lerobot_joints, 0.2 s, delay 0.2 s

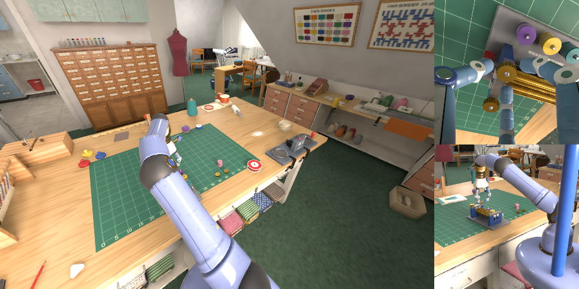R joints -22 56 -51 57 40 82 166, 656 -2 111, 0 0 -100, -100 9 0, 38, tips 0 -27 147, 24 14 147, -23 14 146. Torso joints 530. Camera 14 106 689, 68 -42 -60, -52 -85 0
{"j1.pos": -21.8, "j2.pos": 55.9, "j3.pos": -50.5, "j4.pos": 57.2, "j5.pos": 40.3, "j6.pos": 81.8, "j7.pos": 165.8, "grip.pos": 27, "thumb_x.pos": 0.0, "thumb_y.pos": -26.8, "thumb_z.pos": 146.8, "index_x.pos": 23.8, "index_y.pos": 13.6, "index_z.pos": 146.8, "middle_x.pos": -23.5, "middle_y.pos": 13.8, "middle_z.pos": 146.3, "t1.pos": 529.7}

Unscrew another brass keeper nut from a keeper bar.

{"j1.pos": -22.5, "j2.pos": 56.6, "j3.pos": -52.4, "j4.pos": 57.4, "j5.pos": 42.0, "j6.pos": 82.1, "j7.pos": 165.0, "grip.pos": 27, "thumb_x.pos": 0.0, "thumb_y.pos": -27.5, "thumb_z.pos": 146.8, "index_x.pos": 23.7, "index_y.pos": 14.3, "index_z.pos": 147.0, "middle_x.pos": -23.8, "middle_y.pos": 14.2, "middle_z.pos": 146.3, "t1.pos": 528.3}
